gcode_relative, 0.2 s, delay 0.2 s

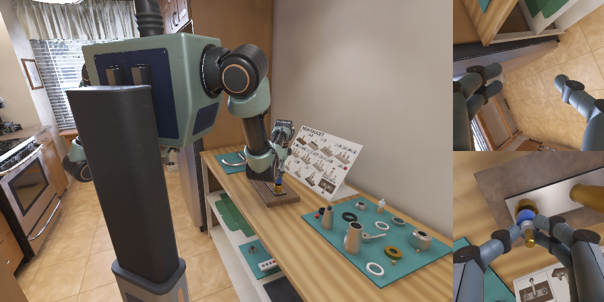R 516 -245 997, 5 5 -100, 91 40 7, 14, tips 0 -18 145, 12 13 147, -12 13 147. L 459 327 1032, 69 13 -72, -71 -8 -70, 60, tips 0 39 145, 12 -38 147, -12 -38 146. Base. Camera -434 -426 1498, 84 40 -37, 42 -91 -5

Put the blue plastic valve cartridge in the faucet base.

T1 G91 G1 X0.0 Y0.0 Z0.0 A0.0 B0.0 C0.0 S0.0
